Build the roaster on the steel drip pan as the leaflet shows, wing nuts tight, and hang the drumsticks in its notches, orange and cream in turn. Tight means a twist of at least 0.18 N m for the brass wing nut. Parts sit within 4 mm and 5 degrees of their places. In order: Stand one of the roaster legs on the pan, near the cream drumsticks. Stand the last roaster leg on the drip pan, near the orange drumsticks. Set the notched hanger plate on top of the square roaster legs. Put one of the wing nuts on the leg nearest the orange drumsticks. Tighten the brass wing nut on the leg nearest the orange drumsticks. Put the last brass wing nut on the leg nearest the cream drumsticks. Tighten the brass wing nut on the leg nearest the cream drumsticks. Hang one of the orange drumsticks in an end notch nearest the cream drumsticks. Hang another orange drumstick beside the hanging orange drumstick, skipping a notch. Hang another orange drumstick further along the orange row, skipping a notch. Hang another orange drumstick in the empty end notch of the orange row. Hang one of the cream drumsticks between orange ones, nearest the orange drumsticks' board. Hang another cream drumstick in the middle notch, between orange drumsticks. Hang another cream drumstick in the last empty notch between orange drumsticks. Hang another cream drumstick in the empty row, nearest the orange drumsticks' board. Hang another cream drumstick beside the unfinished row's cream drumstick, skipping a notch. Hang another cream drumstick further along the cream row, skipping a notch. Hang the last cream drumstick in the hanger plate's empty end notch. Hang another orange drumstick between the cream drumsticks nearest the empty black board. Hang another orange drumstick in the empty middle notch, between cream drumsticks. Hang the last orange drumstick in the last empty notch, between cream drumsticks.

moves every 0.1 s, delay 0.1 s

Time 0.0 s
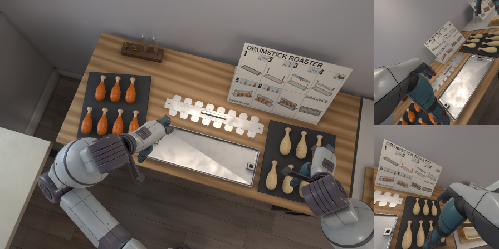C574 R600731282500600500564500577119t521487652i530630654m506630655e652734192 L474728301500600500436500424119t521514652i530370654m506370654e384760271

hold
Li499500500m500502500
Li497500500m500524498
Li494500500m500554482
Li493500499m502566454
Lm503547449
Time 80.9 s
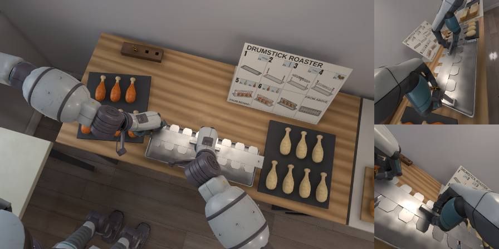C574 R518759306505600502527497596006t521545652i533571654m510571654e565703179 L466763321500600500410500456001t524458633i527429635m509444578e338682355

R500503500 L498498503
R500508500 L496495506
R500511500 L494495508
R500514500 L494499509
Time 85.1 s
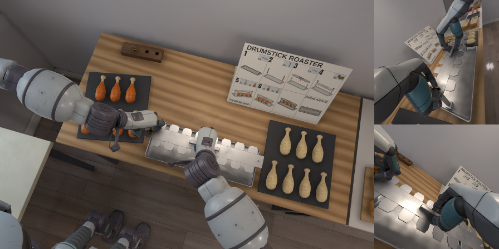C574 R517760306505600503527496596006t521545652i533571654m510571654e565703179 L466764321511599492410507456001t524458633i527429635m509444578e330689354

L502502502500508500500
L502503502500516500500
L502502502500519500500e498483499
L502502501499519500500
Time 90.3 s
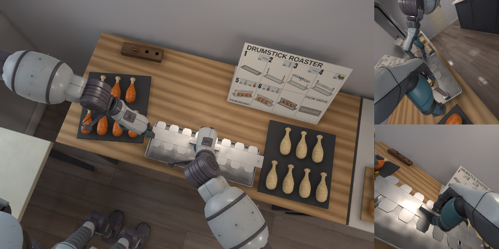C574 R517760306505600503527496596006t521545652i533571654m510571654e565703179 L454758320500600501405500533051t521490653i520390654m509446593e325672352

L489501517499499501500
L498502521i500505500
L506503521500498500500i500505500
L513503518500498500500e509499502
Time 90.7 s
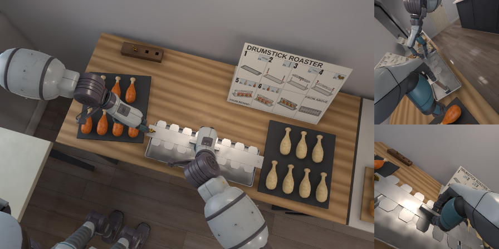C574 R517759306505600503527496596006t521545652i533571654m510571654e565703179 L450758326500600500405500531050t521490653i522393654m509446593e318674350

L518503511i499502500
L521503502500498500500
L520504493i498498500
L515502485500498500500i499496500
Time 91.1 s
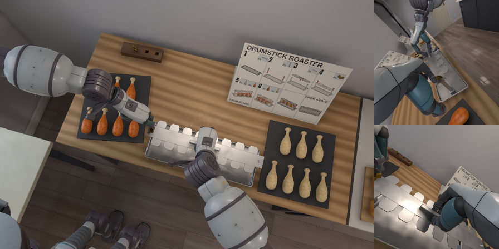C574 R517760306505600503527496596006t521545652i533571654m510571654e565703179 L457759329500600500404500529047t521490653i522400655m509446593e324674352

L508502481i499495500
L498502481500499500500i500495500e503491499
L490502484500499500500
L485501491500499500500i501498500
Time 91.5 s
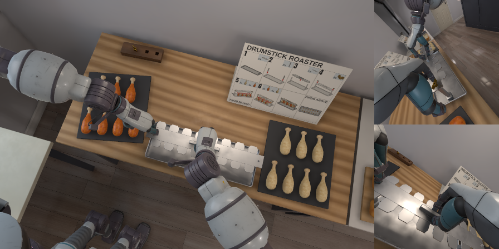C574 R517760306505600502527496596006t521545652i533571654m510571654e565703179 L458759321500600500404500527050t521490653i520393654m509446593e328671352

L482499499500499500500i501501500
L482499508i501503500
L486500515499499501500i501504500
L495502519i501505501
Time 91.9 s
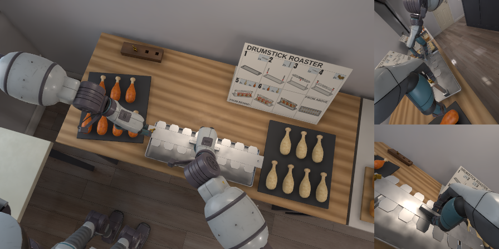C574 R517760306505600503527496596006t521545652i533571654m510571654e565703179 L450758321500600501403500525051t521490653i521391654m509446593e320671350

L504502520500499500500i500505501e500500500
L512502517500498500500i500504500
L518501512
L522502503500498501500
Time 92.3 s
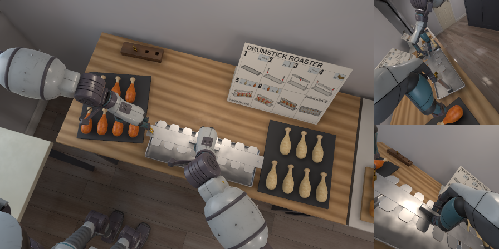C574 R517760306505600503527496596006t521545652i533571654m510571654e565703179 L452759328500600500403500523047t521490653i523398655m509446593e319672350

L522502495i498497500
L517502487501498500500i498494500
L509502481i499493500e512492501
L500501481500499500500e505491499
